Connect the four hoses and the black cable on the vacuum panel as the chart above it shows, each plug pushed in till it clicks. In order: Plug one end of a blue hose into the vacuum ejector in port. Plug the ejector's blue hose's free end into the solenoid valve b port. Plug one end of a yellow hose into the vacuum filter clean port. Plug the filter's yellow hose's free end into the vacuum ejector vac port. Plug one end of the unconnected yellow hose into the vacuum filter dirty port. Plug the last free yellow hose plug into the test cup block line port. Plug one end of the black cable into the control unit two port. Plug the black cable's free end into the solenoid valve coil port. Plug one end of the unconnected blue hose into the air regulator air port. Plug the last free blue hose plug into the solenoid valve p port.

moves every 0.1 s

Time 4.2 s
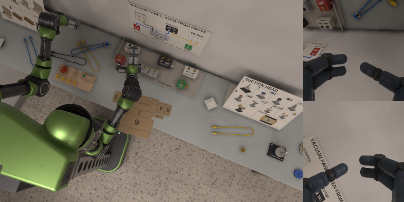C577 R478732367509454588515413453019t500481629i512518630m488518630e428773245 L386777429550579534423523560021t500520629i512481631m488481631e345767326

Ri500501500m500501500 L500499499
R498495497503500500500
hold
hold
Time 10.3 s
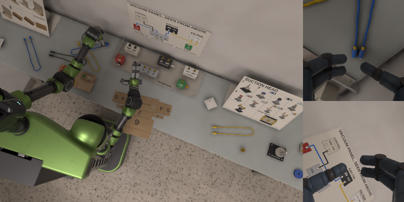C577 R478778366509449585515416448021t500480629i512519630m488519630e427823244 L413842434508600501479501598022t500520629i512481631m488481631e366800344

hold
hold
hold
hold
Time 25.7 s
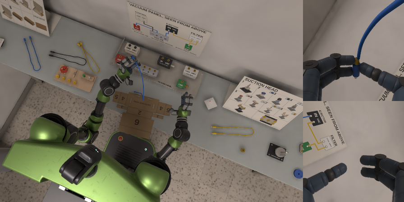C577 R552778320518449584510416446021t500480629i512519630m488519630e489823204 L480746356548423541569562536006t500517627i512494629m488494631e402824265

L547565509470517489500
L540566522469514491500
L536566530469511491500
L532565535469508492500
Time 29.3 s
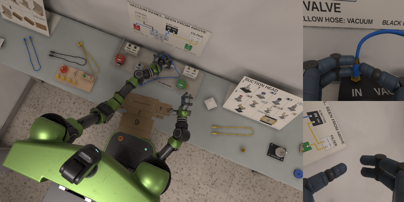C577 R552778319518449584510416446021t500480629i512519630m488519630e488823204 L521836405546507589589505454006t500517627i512494629m488493631e428812297

hold
hold
L499505499
L499507499t500487493i500510495m500512493
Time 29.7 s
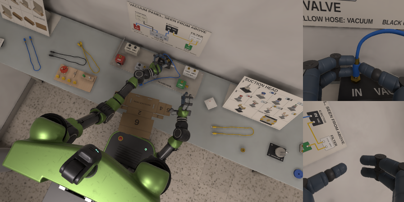C577 R552778320518449584510416446021t500480629i512519630m488519630e488823204 L521837405546507589589505454006t500517627i512494629m488493631e428812297

L498510499t500483489i500513492m500515490
L498512498
L497514498m500516489
L497515498
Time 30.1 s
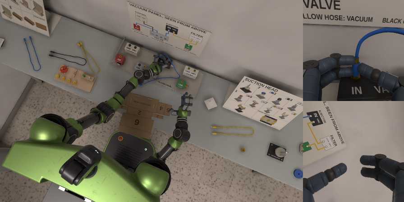C577 R551778319518448584510416446021t500480629i512519630m488519630e489823204 L521838404546506589589505454004t500514625i512494629m488493631e429812298

L497515498t500485491
hold
hold
hold
hold
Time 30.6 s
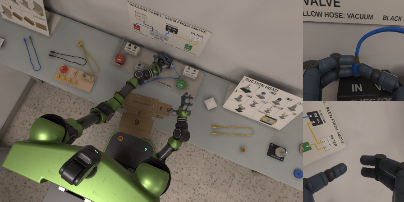C577 R551778319518448584510416446021t500480629i512519630m488519630e489823204 L521839404546506589589505454003t500514625i512494630m488493631e429811298

L498508499
L498506499
L499503499
L499501499
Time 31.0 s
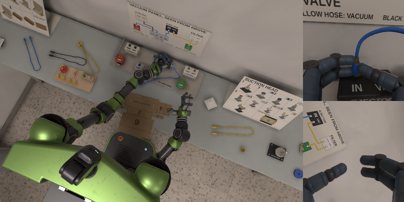C577 R551778319518448584510416446021t500480629i512519630m488519630e489823204 L521839404546507589589505454003t500514625i512494630m488493631e429812298

Lt500490495i500508494m500509493
Lt500499501i500496499m500497498
Lt500505504i500488501m500489500
Lt500506504i500487501m500488500
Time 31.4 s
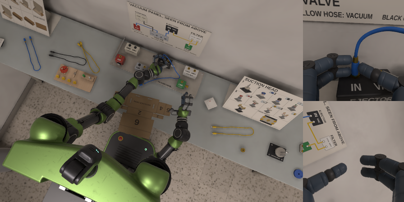C577 R552778320518449584510416446021t500480629i512519630m488519630e489823204 L521839404546507589589505454012t500517628i512487630m488487630e428812297

Lt500506504m500489501
Lt500505502i500496500m500495500
Lt500501500i500499500m500499500
L499498498
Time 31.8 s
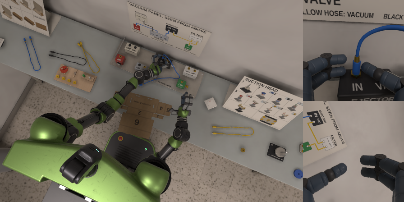C577 R552778320518449584510416447021t500480629i512519630m488519630e488823204 L521839404546507589589505454024t500521630i512481630m488480631e428812297

L496495492
L492491486t500499500
L488484477
L484478469
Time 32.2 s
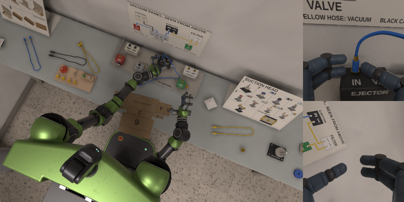C577 R552778320518449584510416447021t500480629i512519630m488519630e488823204 L519837400546507589589505454023t500520630i512481630m488481631e426814293

L479473460
L475472453
L474475451
L475481455
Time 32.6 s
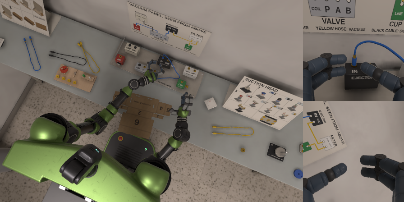C577 R552778320518449584510416446021t500480629i512519630m488519630e488823204 L512829386546508589589505454023t500520630i512481630m488481631e416821280

L483488468
L490493482
hold
hold
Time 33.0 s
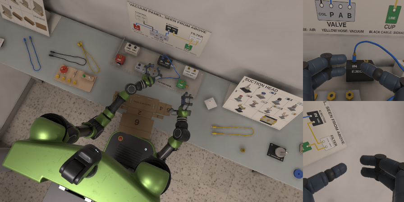C577 R552778320518449584510416446021t500480629i512519630m488519630e489823204 L509827380546507589589505454023t500520630i512481630m488481631e411823274

hold
hold
R498505500498500507500 L487492498507500503500
R498512501496501515500 L474484496514500506500
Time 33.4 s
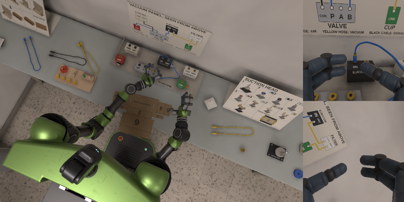C577 R552779320520450584512416447021t500480629i512519630m488519630e489823204 L507825380546505589589507454023t500520630i512481630m488481631e410823273

R496521503494502525500 L456474494522499511500
R495527504492502532500 L445467491527498514500
R494530505491503536500 L437462491530497516500
R495532505491504538500 L435459490531496518500
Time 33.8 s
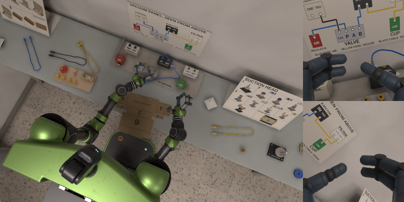C577 R551788322536467587539421453021t500480629i512519630m488519630e488822201 L490815378545486588586533461023t500520630i512481630m488481631e403824265

R495533506490505539500 L434458489531495519500
R495533506490506539500 L435458489531494520500
R494533506490508539500 L435458488530493520500
R493533506490509539500 L435457488530492521500
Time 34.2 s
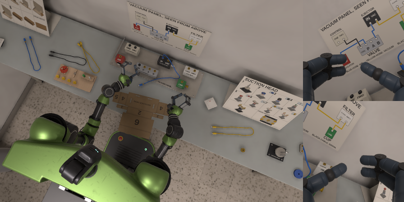C577 R550799324551494586566439457021t500480629i512519630m488519630e490822200 L470801374545467583578560482023t500520630i512481630m488481631e397824255

R493533506490510539500 L435457487529490522500
R492532505489510539500 L435456487528489522500
R493532505489511538500 L436455486527488523500
R492531506489512537500 L438456487526488522500
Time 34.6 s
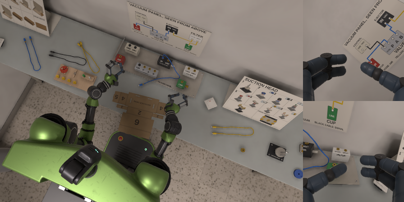C577 R548810326556526579582465454021t500480629i512519630m488519630e493823203 L449787370546454576560579511023t500520630i512481630m488481631e396823246

R492531506489514537500 L448463488522489519500
R491531506488515537500 L460472491516491514500
R491531506488516536500 L476483494510495509500
R491529506488516534500 L488491497505497504500
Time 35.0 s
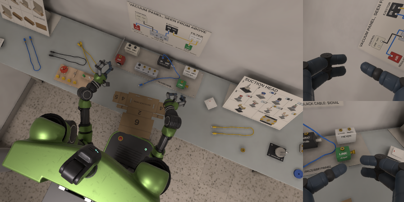C577 R545821328551557565582492443021t500480629i512519630m488519630e497824210 L437779368548449572546584530023t500520630i512481630m488481631e398823242

R492524505489514529500
R494518503492510522500
R496510501495506513500
hold
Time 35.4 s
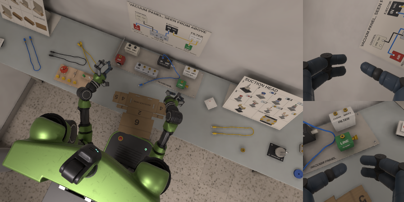C577 R543827329542573554575505435021t500480629i512519630m488519630e500824216 L437778368547448571545584531023t500520630i512481630m488481631e398823242

R499501499
L499499499
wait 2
B500504500
B500515500
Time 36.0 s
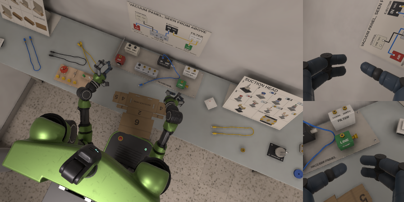C577 R543827329542574553575505434021t500480629i512519630m488519630e500824217 L436778368547448571545584531023t500520630i512481630m488481631e398823242

B501530500
B501544500
B501553500
B501556500
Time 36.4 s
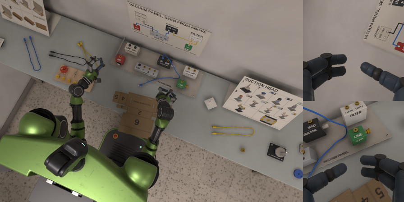C577 R527827336542574553575505434021t500480629i512519630m488519630e485824224 L421778375547448572545584531023t500520630i512481630m488481631e383823249

B502553500
R503500497500501501500 B502546500
B501533500
B500517500
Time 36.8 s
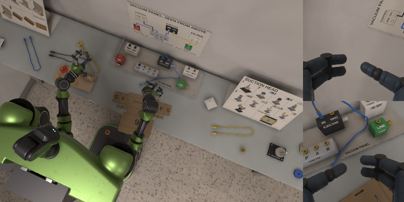C577 R508827344542574553575505434021t500480629i512519630m488519630e467824232 L402779384547448572545584531023t500520630i512481630m488481631e365823257

R503500497
hold
hold
hold
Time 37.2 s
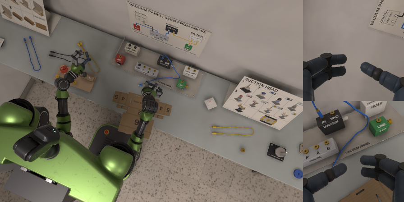C577 R509827344542574553575506434021t500480629i512519630m488519630e466824232 L403778383547448571545584531023t500520630i512481630m488481631e364823257

hold
hold
hold
hold
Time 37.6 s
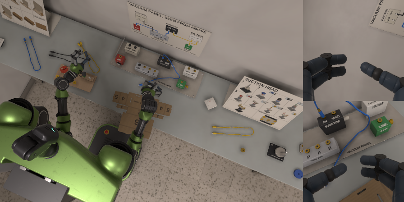C577 R508827344542574553575505434021t500480629i512519630m488519630e466824232 L402778383547448572545584531023t500520630i512481630m488481631e364823257

hold
hold
hold
hold
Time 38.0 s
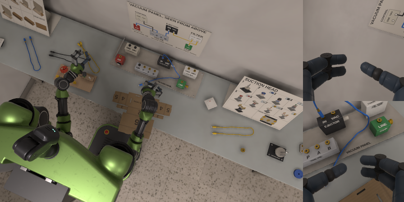C577 R508827344542574553575505434021t500480629i512519630m488519630e466824232 L402778383547448571545584531023t500520630i512481630m488481631e364823257

R492505504496503506500
R485512509492507513500
R476521515487512520500
R469527519483516526500
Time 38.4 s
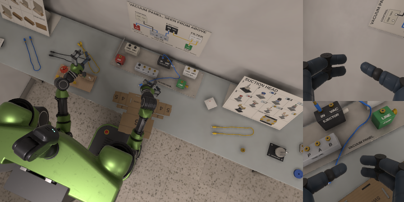C577 R505831346536581545570508429021t500480629i512519630m488519630e468824237 L402778383547448571545584531023t500520630i512481630m488481631e364823257

R464529521480519528500
R461529522478521529500
R461529521477522528500
R462528520478522527500
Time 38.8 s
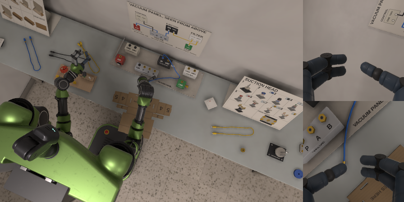C577 R493841353516597519550509414021t500480629i512519630m488519630e472823251 L402778383547448572545584531023t500520630i512481630m488481631e364823257

R467523516481519522500
R475516512485515517500
R484509507491510510500
hold
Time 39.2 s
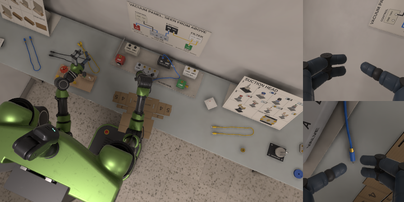C577 R484847357497600499532500405021t500480629i512519630m488519630e473820261 L402778383547448572545584531023t500520630i512481630m488481631e364823257

R497501500499502502500
hold
hold
hold
R501508500500499500500
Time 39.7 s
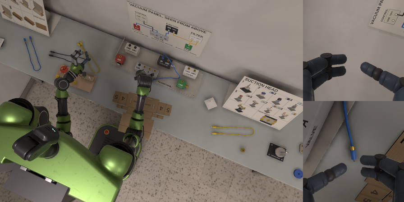C577 R483848357495600498530500405021t500480629i512519630m488519630e473820262 L402778383547448571545584531023t500520630i512481630m488481631e364823257

R501516500500497500500
R502524500500496500500
R502526500500496500500
R502525500
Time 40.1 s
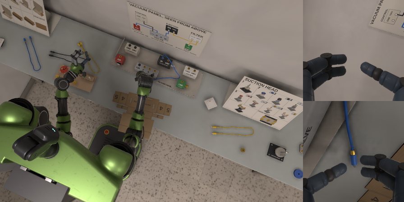C577 R483854358495600498534500406021t500480629i512519630m488519630e473820261 L402778383547448571545584531023t500520630i512481630m488481631e364823257

R501523499t500504500i500496500m500496500
R500519499t500505500i500495500m500495500
R499515498t500505500i500495500m500495500
R499510498t500505500i500495500m500495500
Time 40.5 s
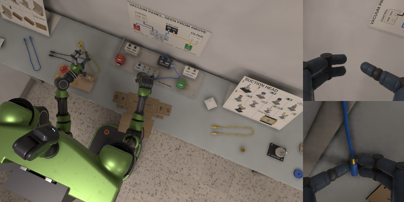C577 R484860358495600498534500406013t500485629i512515630m488515630e473820260 L402778383547448571545584531023t500520630i512481630m488481631e364823257

Rt500505500i500495500m500495500
Rt500502501i500495500m500498500
Rt500501500i500499499
Rt500504498i500497498m500496498
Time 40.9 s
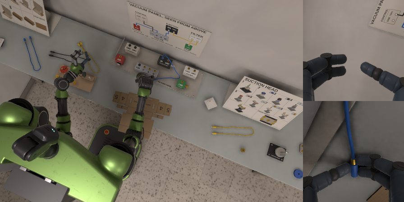C577 R483861358495600499534501406007t500488629i512512631m488513631e473821259 L402778383547448571545584531023t500520630i512481630m488481631e364823257

Rt500508495i500494496m500493496
Rt500509495m500492496
Ri500493497
hold
